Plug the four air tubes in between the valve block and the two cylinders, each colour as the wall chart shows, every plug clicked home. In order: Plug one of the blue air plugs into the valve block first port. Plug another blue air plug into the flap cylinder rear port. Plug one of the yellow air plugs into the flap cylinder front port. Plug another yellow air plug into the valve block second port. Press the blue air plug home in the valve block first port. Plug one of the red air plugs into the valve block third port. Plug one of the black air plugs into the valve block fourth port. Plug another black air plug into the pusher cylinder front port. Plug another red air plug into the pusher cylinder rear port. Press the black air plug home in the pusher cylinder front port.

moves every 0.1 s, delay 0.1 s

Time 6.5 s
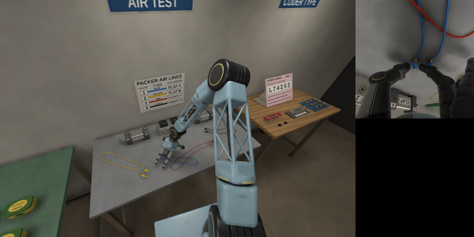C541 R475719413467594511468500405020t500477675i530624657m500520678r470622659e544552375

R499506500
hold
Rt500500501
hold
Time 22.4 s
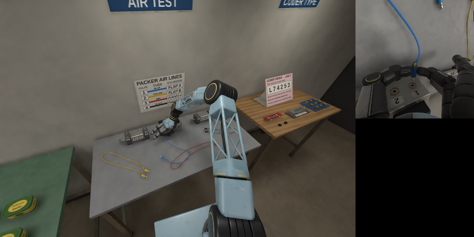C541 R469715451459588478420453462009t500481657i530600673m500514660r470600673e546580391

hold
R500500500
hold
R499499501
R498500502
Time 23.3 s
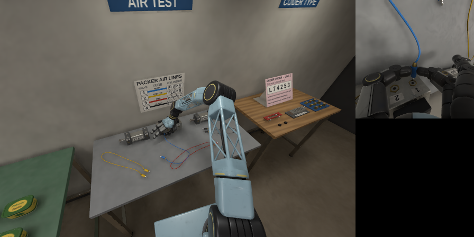C541 R468715453459588478420453461009t500481657i530600673m500514660r470600673e545582392

R497500504
R498500504
R499500503
R499500502
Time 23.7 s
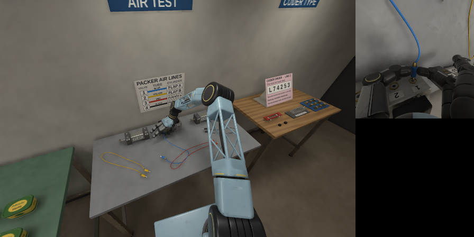C541 R467715455459588478420453461009t500481657i530600673m500514660r470600673e544583392

hold
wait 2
R500499501
R499499502
R499500503
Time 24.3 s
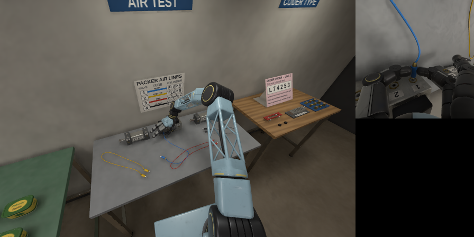C541 R467715455459589478420453461009t500481657i530600673m500514660r470600673e544584392

R499500503
R499500503
R499499502
R499500502
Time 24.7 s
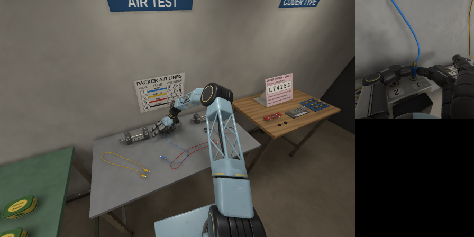C541 R466715456459589478420453461009t500481657i530600673m500513660r470600673e543584393

hold
hold
hold
Rt500504499i500502499m500494497r500502499
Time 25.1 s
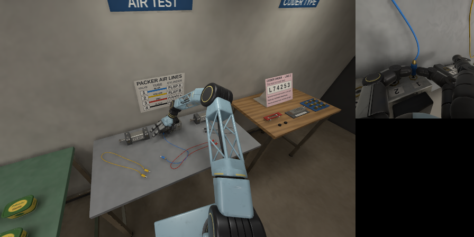C541 R466715457459589478420453461008t500481657i530600673m500512659r470600673e543585393

Ri500504498m500493496r500504498
Rt500505498i500505498m500492496
Rt500506498m500491496
Rt500507497i500501500m500491495
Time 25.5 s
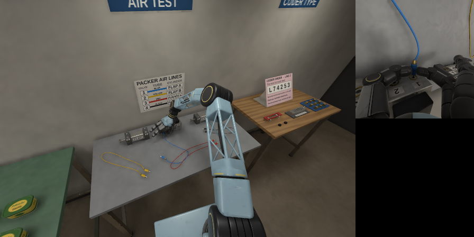C541 R466715457459589478420454461008t500482658i530604672m500512659r470603672e543585393

Ri500498501m500490495r500499500
Rt500508496i500497501m500489494r500498501
Ri500497501m500488493r500498502
R499500501i500497502m500487493r500497502
R499499502t500509495i500497502m500486492r500496502
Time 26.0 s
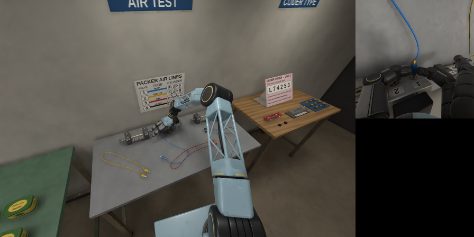C541 R466715457459589478420453461007t500482658i530602672m500512660r470603672e543585393

R499499503i500496502r500496502
Rt500510495i500496502r500496502
R499500503
Ri500497501r500497501
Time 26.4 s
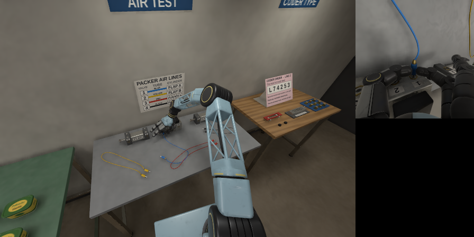C541 R466715457459588478420453462007t500482658i530598675m500512660r470598675e543585393

hold
hold
R499500502
R498500502
R498499502
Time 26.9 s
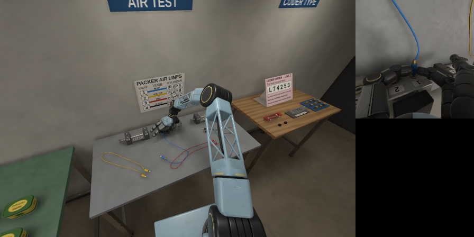C541 R466715458459588478420453461007t500482659i530595676m500512660r470595676e543586393

R498499503
R498499504
R498499504
R498499503500499500500
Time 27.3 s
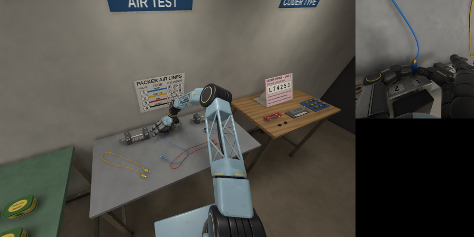C541 R465715458459588478420453462007t500482659i530595676m500512660r470595676e542586393

R498499503
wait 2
R499499502t500507496m500490494
R499499501t500502499m500497499
Rt500499500m500501500
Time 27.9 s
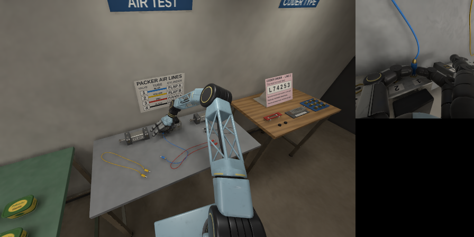C541 R465714459459588478420453462006t500482659i530595676m500512660r470595676e543586393

R499499500
R499500500501499500500t500498500m500502500
R499500499502500501500t500498500m500502500
R500502498502502501500t500496500m500504500
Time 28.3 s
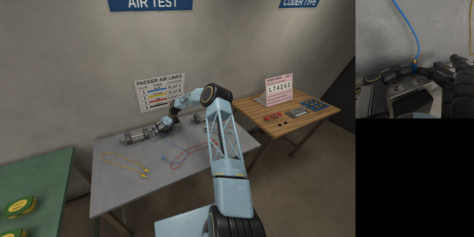C541 R465714458458588479420453462009t500481658i530595676m500513660r470595676e543585393

R500503497503504501500t500492500i500511494m500508500r500511494
R499504496504504501500t500494500i500520489r500517491
R500502496504504502500t500498499i500520488r500517490
R501502497503504502500i500517489r500515490
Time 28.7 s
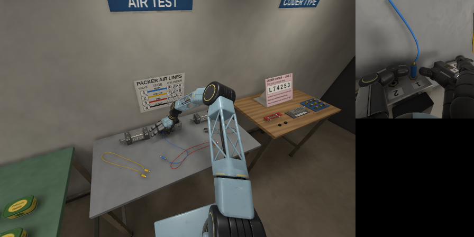C541 R465716457455588486419453464023t500475658i530610668m500521660r470608669e545583392

R501502498503504501500i500511492r500513491
R500502498502503501500t500501500i500507494r500510492
R500501498502502501500
Ri500502498
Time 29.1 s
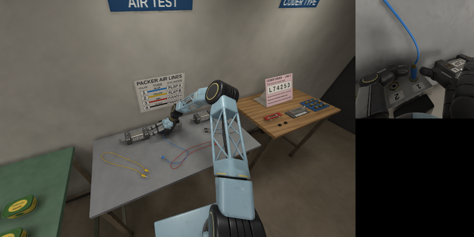C541 R465717457453588491418453467023t500476658i530622659m500521660r470622659e548580391

Ri500503497
Rr500501499
Ri500505496
R500500500i500503497
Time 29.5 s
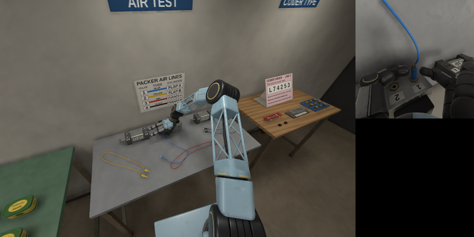C541 R465717456453588492418453467022t500476658i530620661m500521660r470624657e549580391

R499502500i500504497
R498503500
R498502500
hold
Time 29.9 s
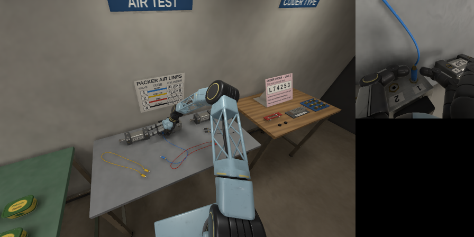C541 R465717456453588492418453467022t500476658i530625657m500522660r470624657e549580391

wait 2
Rt500503500m500496500
Rt500505500m500495500
Rm500495500
Rt500504500m500495500
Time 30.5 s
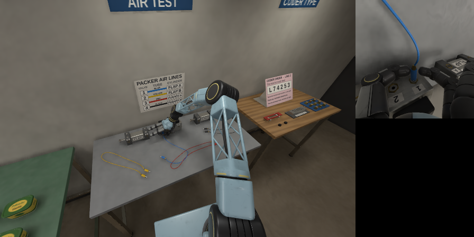C541 R465718456453588492418453467016t500479658i530624658m500518660r470624657e548581391

Rt500498500m500495500
Rm500495500
Rt500502498i500500499m500496497r500499501
Rt500509496i500497502m500489493r500495504
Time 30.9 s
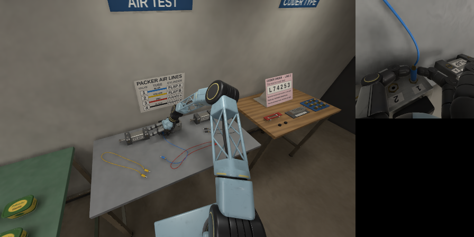C541 R465717456453588492418453467012t500478658i530624658m500513661r470624657e548581391

Rt500515493i500494505m500482488r500493506
Rt500514493i500493505m500481488r500492506
Rt500514493i500494504m500479488r500492506
Ri500496503r500492506
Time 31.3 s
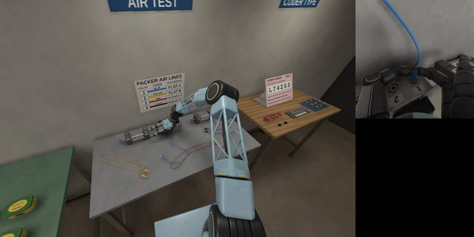C541 R465718456453588492418453467008t500482657i530611668m500512659r470617663e548581391

Rr500492505
Ri500502499r500492505
Rm500479487r500492505
R500499500499500499500i500499500r500492505
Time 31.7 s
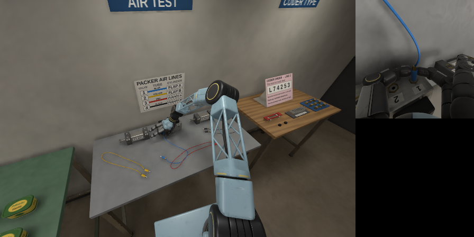C541 R465718456453588492418453467007t500482657i530609670m500512659r470607670e548581391

R500499500498499499500r500492504
R500499500497499499500i500498501r500492504
R500498501496498498500i500494503r500494503
R500498501495498498500
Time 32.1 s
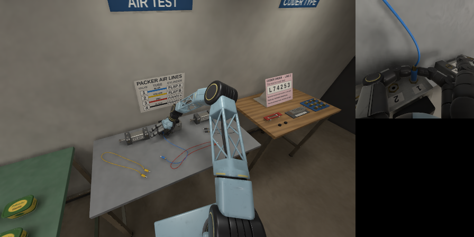C541 R465717456454588489418453468007t500482657i530607671m500512659r470597675e547581391

Ri500495503
R500499503499499499500i500495503
R499499504
R498499504
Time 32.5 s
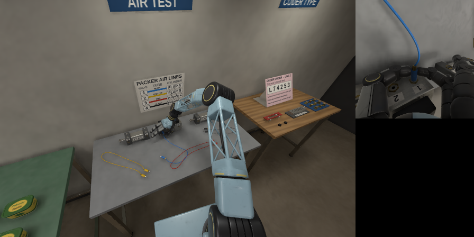C541 R465717456456588484418453468007t500482657i530599675m500512659r470595676e545583392

R498498505
hold
hold
hold
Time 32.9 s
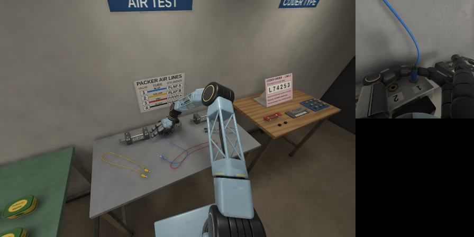C541 R464717457456589484418454468007t500482657i530598676m500512659r470595676e544583392

R498498505
R498499506
hold
R498498506
R498498506
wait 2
R498498504
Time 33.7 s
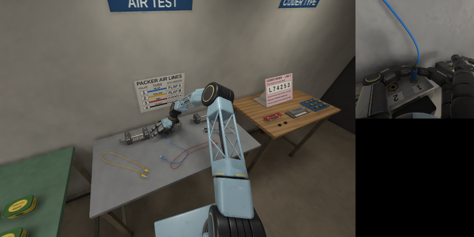C540 R464717457456589485418454468007t500482657i530598676m500512659r470595676e544584393

R499499503
R500499501
R500499500
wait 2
R500499502
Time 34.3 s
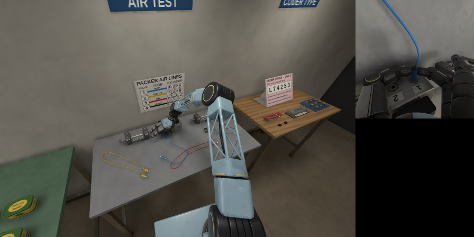C541 R465717457456589485418454468007t500482657i530598676m500512659r470595676e544583392

R499499503
hold
R498499504
R498499506
R498499506
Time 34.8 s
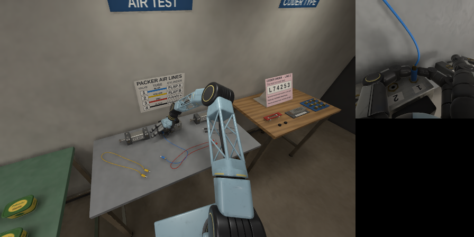C541 R464717457456589484418454468007t500482657i530598676m500512659r470595676e544584393

R498499506
hold
hold
hold
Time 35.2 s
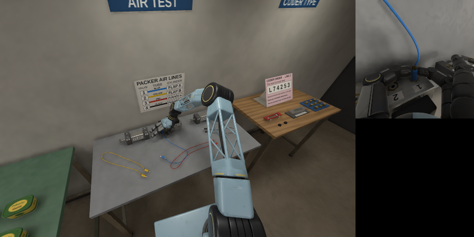C541 R464718458456589485418454468007t500482657i530598676m500512659r470595676e544584393

hold
R499499502
hold
R500499501
R500499500
R500499499
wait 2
R500499500t500507497m500489495
R500499501t500501500m500499500
Rt500499500m500499500
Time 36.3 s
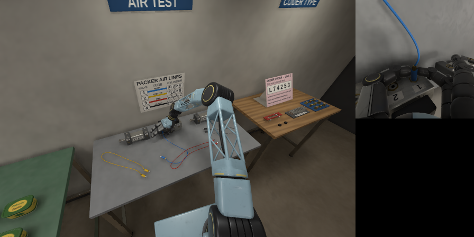C541 R464717457456589484418454468008t500482657i530598676m500512659r470595676e544584392

Rm500500499
Rt500499499m500500499
Rt500499499
R501500500t500495500i500502499m500504499r500502499
R504497496t500494501i500514492m500508500r500515492
R509492491t500496500i500515491m500508500r500520489
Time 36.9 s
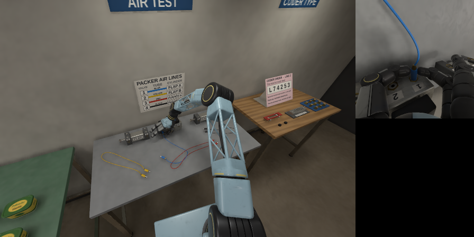C541 R464717457456589484418454468014t500478657i530598675m500515660r470595676e544584392

R510483484502496499500t500499500i500513492m500504500r500519488
R509477478504491497500t500502500i500509493m500501500r500515489
R506479474506488496500i500507494r500510492e495464484
R505485471506487495500i500506495r500507494
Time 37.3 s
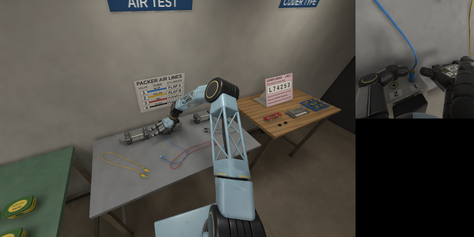C541 R468711451459590485419456461024t500475657i530615666m500522660r470618663e547575388

R505493468506487495500
R505498465506487495500
R503501462506487495500i500505496
R501502460507487494500i500505496
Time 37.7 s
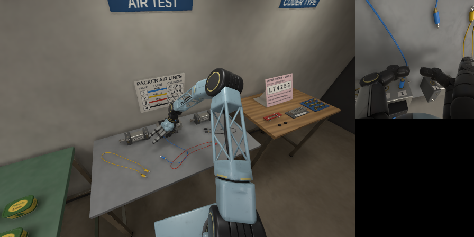C541 R470708438467594487425466443022t500476658i530617664m500522660r470624657e544562382

R499503459507487494500i500505496
R499504459506487495500i500505495
R500506461506487495500
R500507464506487495500i500504496
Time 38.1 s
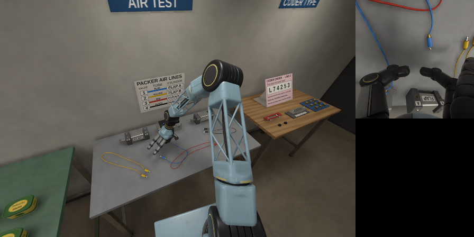C541 R471709421477597491436478426022t500476658i530622660m500522660r470624657e538552375

R500508467507487495500i500503497
R501509473507487495500i500503497
R502512480505489495500
R502514486504491496500i500503497
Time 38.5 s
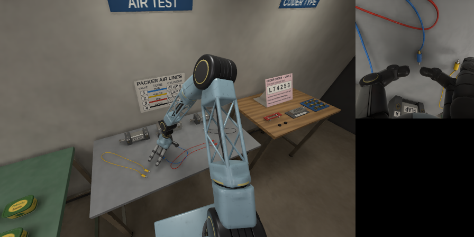C541 R471713407484599498451490414022t500476658i530620661m500522660r470624657e528546370

R502515491503493497500i500503497
R501514495503495498500i500503497
R501508498i500506494
Ri500507494
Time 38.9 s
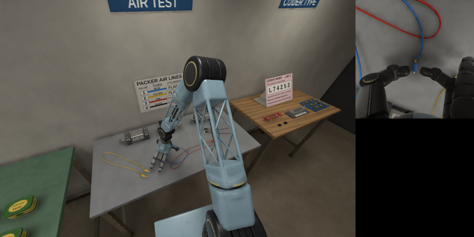C541 R472719403489599501460497408022t500476658i530618663m500522660r470624657e519547369

R501500500
Ri500505496
Ri500502498
Ri500501499
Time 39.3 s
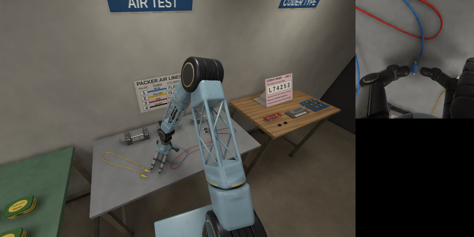C541 R472720403489599502461497408022t500476658i530624658m500522660r470624657e518547369

R500501500
R498505499500502500500
R497508499500503500500
R497508499500503500500
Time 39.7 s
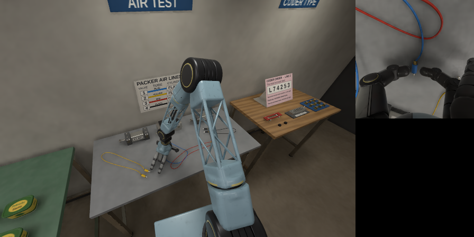C541 R472721402489599502459497409022t500476658i530624657m500522660r470624657e517548369

R499508499500503500500
R501508500
R500507500
hold
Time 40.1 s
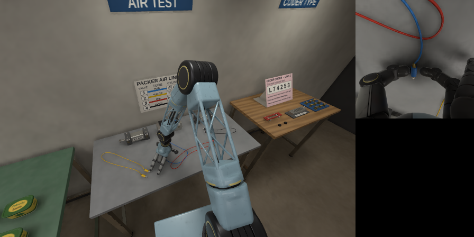C541 R471725402489599502456497410022t500476658i530624657m500522660r470624657e515550370

hold
hold
Rt500503500m500498500
Rt500505500m500496500
hold
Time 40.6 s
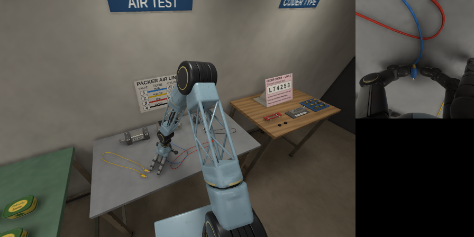C541 R471725402489599502456497410022t500477658i530624657m500522660r470624657e514551371

Rt500504500m500496500
Rt500503500m500496500
Rt500503500m500496500
Rt500503500m500496501
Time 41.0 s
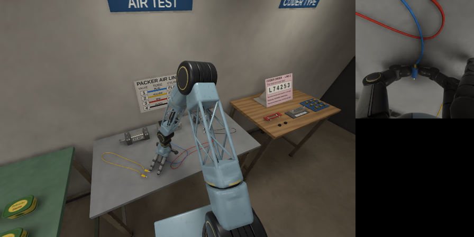C541 R471725402489599502456497410012t500482658i530624657m500517660r470624657e514551371

Rt500500499i500499501m500499499r500499501
Rt500500498i500495504m500497498r500493506
Ri500493506
Rt500503499i500492506m500496499r500492506
